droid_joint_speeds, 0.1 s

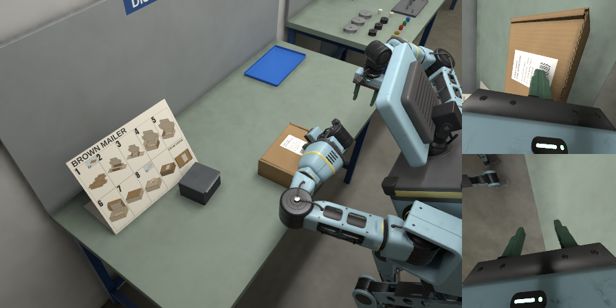R joints 147 60 -85 113 111 -108 -33, 438 -299 191, 0 0 -100, 100 0 0, 59. L joints 122 20 -82 114 53 -83 -1, 537 -22 99, 61 -26 -75, -78 0 -63, 0. Torso joints 304. Base. Camera 179 958 1102, 41 -56 -72, -82 -58 -2

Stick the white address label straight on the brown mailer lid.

[-0.01, -0.01, -0.01, -0.01, -0.01, 0.00, -0.01, 0.46, -0.04, -0.02, 0.02, -0.48, 0.03, 0.26, -0.40, 1.00, 0.000, 0.000, 0.000, 0.00]
